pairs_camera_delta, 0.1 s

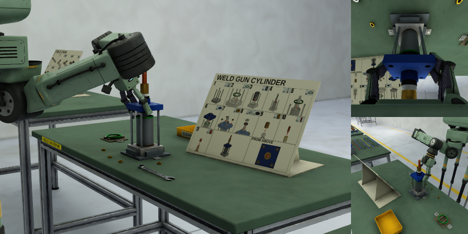R -115 -25 1668, 41 81 41, -56 -13 82, 89. Base. Camera 408, 0 -99 -17

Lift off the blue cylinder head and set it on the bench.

position x=+0 y=-28 z=-5 rotation rx=+0.4 ry=+0.1 rz=-0.5 grip=-17 | base forward=+0 left=+0 turn_left=+0.0
